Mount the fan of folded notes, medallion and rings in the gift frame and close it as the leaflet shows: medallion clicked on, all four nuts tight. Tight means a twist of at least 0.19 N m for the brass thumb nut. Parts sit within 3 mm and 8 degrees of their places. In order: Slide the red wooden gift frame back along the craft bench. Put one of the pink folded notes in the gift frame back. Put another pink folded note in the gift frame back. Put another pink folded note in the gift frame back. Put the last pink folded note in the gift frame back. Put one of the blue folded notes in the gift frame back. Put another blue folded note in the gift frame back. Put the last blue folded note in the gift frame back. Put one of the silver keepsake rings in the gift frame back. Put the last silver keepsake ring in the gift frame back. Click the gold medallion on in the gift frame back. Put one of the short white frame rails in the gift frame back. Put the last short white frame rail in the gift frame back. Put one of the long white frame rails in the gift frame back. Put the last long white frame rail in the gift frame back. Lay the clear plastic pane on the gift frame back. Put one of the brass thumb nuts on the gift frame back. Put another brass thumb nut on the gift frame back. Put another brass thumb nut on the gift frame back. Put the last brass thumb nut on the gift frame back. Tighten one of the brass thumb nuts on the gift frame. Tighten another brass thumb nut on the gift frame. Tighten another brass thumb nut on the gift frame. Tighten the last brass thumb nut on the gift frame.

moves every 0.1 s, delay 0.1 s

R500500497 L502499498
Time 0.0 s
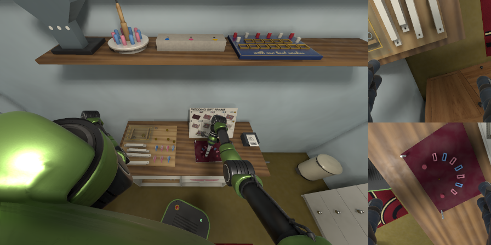C553 R550710351500600502540498592126t500425646i512574647m488574647e560632279 L357697348500600500460500408126t500575645i512426647m488426647e423642296 E524552

R506501497501502500500 L503501504502500501500
R515503501505506500500 L507503513504500503500
R528508509511513499500 L515505528508500505500
R540512520517519499500 L524507543512500507500
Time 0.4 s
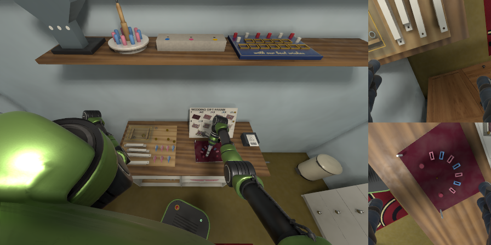C553 R555711353501600506546494589126t500425646i512574647m488574647e562634277 L359699353497600504460503408126t500575645i512426647m488426647e425643297 E524552

R554515515517524498500 L535508555515499508500
R567515498511527499500 L545509561517498508500
R574514478505528500500 L554509562518496506500
R575513466501529501500 L562508559518494504500
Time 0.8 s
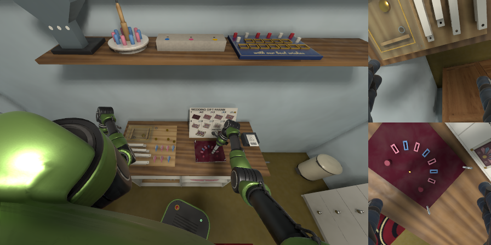C553 R576716355506598519570482569126t500425646i512574647m488574647e571639270 L372702374488597522462516409126t500575645i512426647m488426647e432644300 E524552

R572512457500529502500 L567507555518493502500
R569511451499530502500 L569506552519493501500
R565510446499530502500 L572505549519493500500
R562510442499530502500 L575504545519492498500
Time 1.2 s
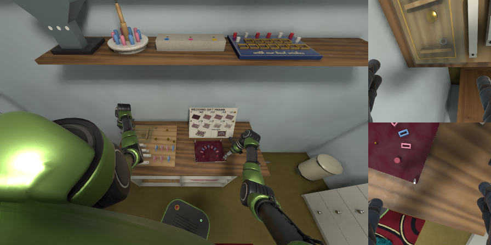C553 R600720340510598515590484540126t500425646i512574647m488574647e578646257 L395704394482589541469534411126t500575645i512426647m488426647e441645303 E524552

R558509437499531503500 L578503540519491496500
R554508433498532504500 L580503534518491495500
R548506429498533504500 L583502528517490493500
R542505426498533504500 L585502523516490491500
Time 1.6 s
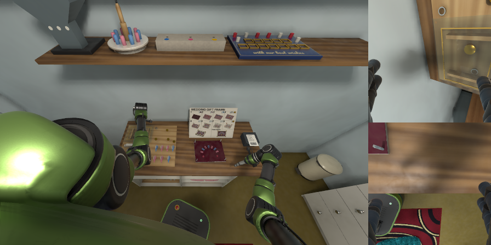C553 R619723317510599509599489503126t500425646i512574647m488574647e581652241 L423705408481580557481554418126t500575645i512426647m488426647e451647303 E524552

R532503426498530505500 L587503516515489490500
R520501428496526507500 L588504509513488488500
R510500438496520507500 L589504502511488487500
R504499452496515506500 L588505496510487486500
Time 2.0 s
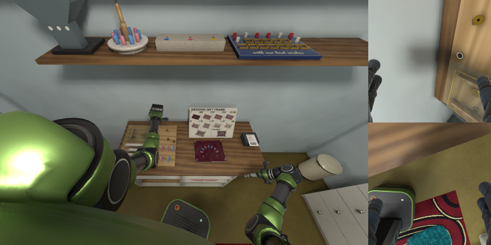C553 R628723293505600503596496471126t500425646i512574647m488574647e577656228 L453706414481572567500568427126t500575645i512426647m488426647e460648301 E524552

R501500469497510504500 L588506490508487485500
L587507483506486484500
L586507477503486484500
L584509471501486483500
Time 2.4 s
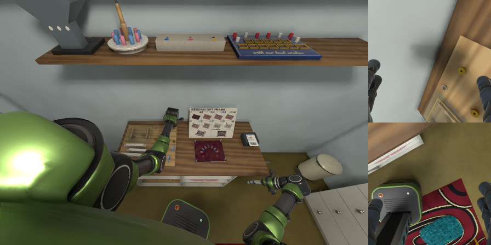C553 R628723286502600501593499463126t500425646i512574647m488574647e575657225 L480708411482570569522572434126t500575645i512426647m488426647e467650298 E524552

L581510464500487483500
L578510459498486483500
L575510453496486484500
L573511449494486484500
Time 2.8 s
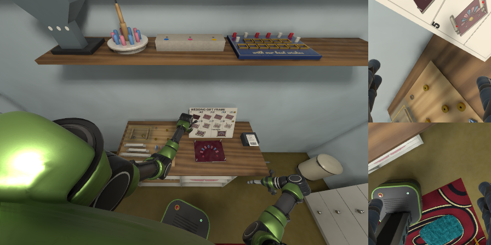C553 R628723286502600500593499463126t500425646i512574647m488574647e575657225 L511712397484574565549563440126t500575645i512426647m488426647e475651291 E524552

L569512445492487485500
L566512442490487485500
L562511438489488486500
L559511435488488487500
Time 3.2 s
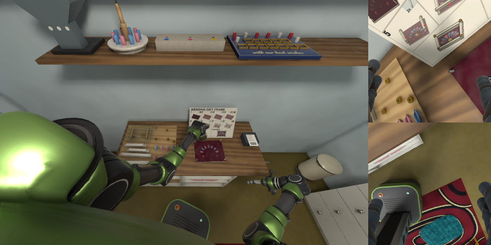C553 R628723286502600500593499463126t500425646i512574647m488574647e575657225 L535717378488583554569546444126t500575645i512426647m488426647e479652285 E524552

L555511431486488488500
R501500498 L552510429485488489500
L548509426484488490500
L545508424483488491500
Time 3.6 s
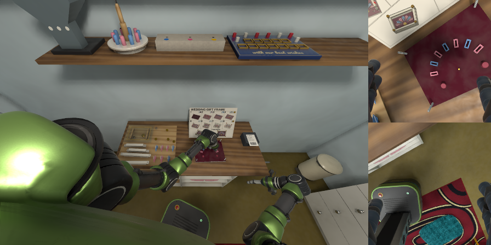C553 R628723286502600500593499463126t500425646i512574647m488574647e575657225 L554720354493592538582527449126t500575645i512426647m488426647e482653280 E524552

L541508422482489492500
L538506421481489493500
L533504423482490495500
L528503427482491496500
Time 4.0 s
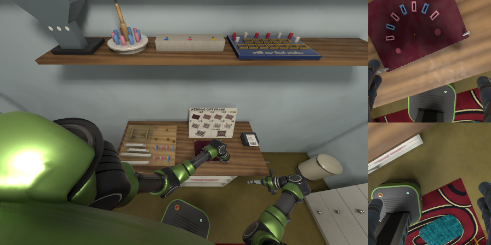C553 R628723286502600500593499463126t500425646i512574647m488574647e575657225 L566722330497598519589511456126t500575645i512426647m488426647e483654275 E524552

L521502438485493497500
L515501452488495498500
L509501470492497499500
L505500484
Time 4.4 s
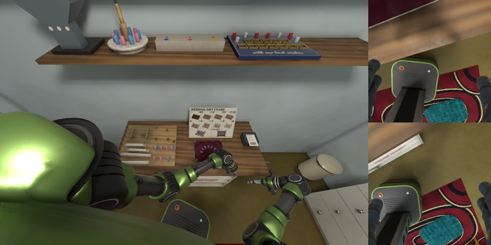C553 R628723286502600500593499463126t500425646i512574647m488574647e575657225 L574723308499600501593501463126t500575645i512426647m488426647e483655271 E524552

hold
hold
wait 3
R501501497 L500501498
L500501497
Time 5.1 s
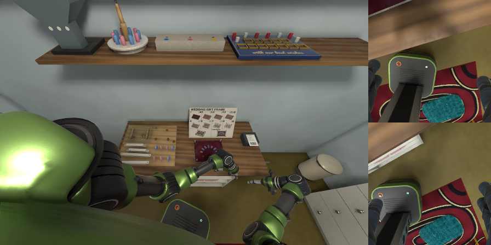C553 R628723286502600500593499463126t500425646i512574647m488574647e575657225 L574723307500600499593500463126t500575645i512426647m488426647e483655271 E524552

R501502497
hold
hold
hold
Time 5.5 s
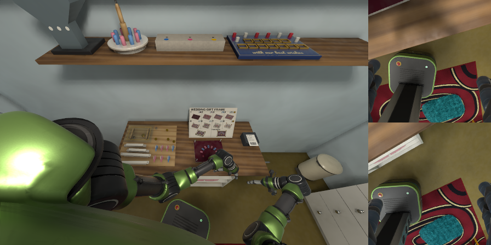C553 R628723286502600500593499463126t500425646i512574647m488574647e575657225 L574723307500600499593500463126t500575645i512426647m488426647e483655271 E524552

B500500501
B502500509
B505501523
B508503539
B511504552
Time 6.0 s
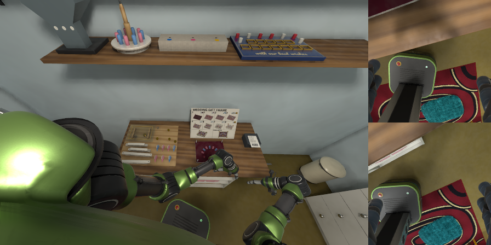C553 R627724286501600501593499463126t500425646i512574647m488574647e574657228 L574723307499600500593500463126t500575645i512426647m488426647e482655272 E524552

L500501501 B513504561
B513504567
B513504569
R498499495 B512504566
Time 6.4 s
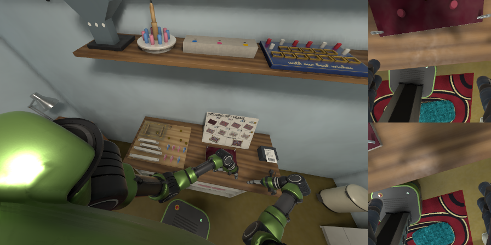C553 R626724285501600500593499463126t500425646i512574647m488574647e572657226 L572724306499600499593500463126t500575645i512426647m488426647e479655269 E524552

B510503557
B508503545
B506502531
B503501515
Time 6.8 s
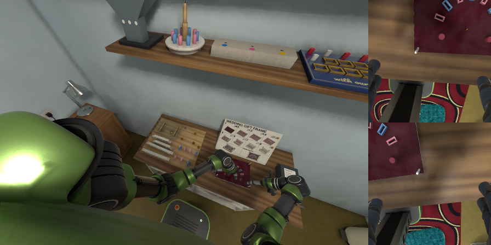C553 R624724283502600500593499463126t500425646i512574647m488574647e569658222 L571723305499600499593500463126t500575645i512426647m488426647e477656267 E524552

hold
hold
hold
hold
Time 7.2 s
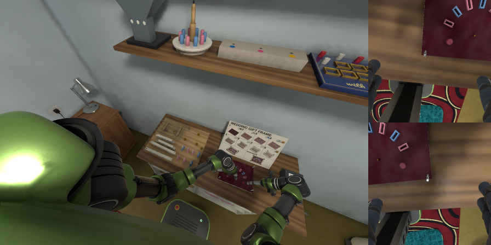C553 R624724284501600500593499463126t500425646i512574647m488574647e569658222 L571723305499600500593500463126t500575645i512426647m488426647e477656268 E524552

hold
hold
hold
hold
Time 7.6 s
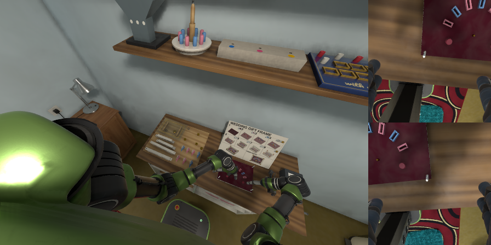C553 R624724284501600500593499463126t500425646i512574647m488574647e569658222 L571723305499600499593500463126t500575645i512426647m488426647e477656268 E524552

R498499499 L498499499 E499500
R498499499 L498499499 E486503
L498500499 E460509
E432515
